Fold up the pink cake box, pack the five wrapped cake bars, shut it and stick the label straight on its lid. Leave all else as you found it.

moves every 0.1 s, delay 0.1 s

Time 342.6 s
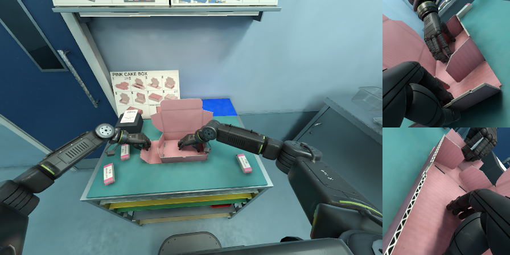C545 R501642351499600508401497517081t512489602i518589604m503591605r490590602l476588586e586588306 L447636348521598507406522473001t513472605i517461604m504457605r489456603l476456592e393586273 E495546

Li498519489m501506496r501506497l502504498
Lt506460476i497520488m500507497l502504498
Rt504504501
hold
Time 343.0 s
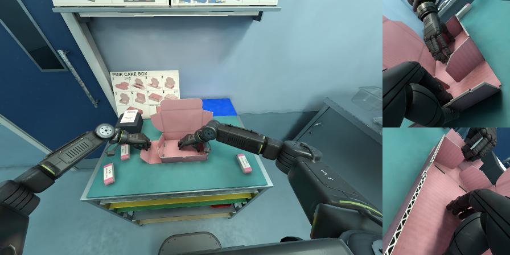C545 R501642352499600508401497517081t512489603i518589604m503591605r490590602l476588586e586588307 L447636348521597508406522474000t513471604i517462604m505459603r489457602l476457592e393586273 E495546

Rm500494502
hold
hold
hold
hold
Rm501493503
hold
hold
hold
Rm500492502
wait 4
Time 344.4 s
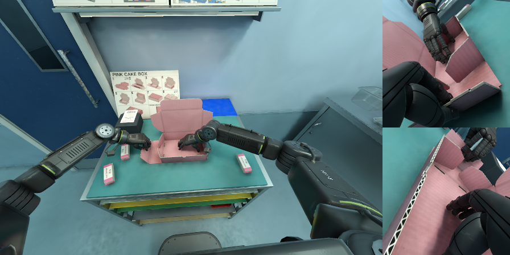C545 R501642352498600508401497517081t513489602i518589604m503590605r490590602l476588586e586588307 L447636348521597508406523474000t513471604i518462604m504459604r490457602l477457592e393586273 E495546

Lt507461476m501506497r501505498l503505498
hold
hold
Rm500492501
hold
hold
hold
Rm501491502
Rm501491503
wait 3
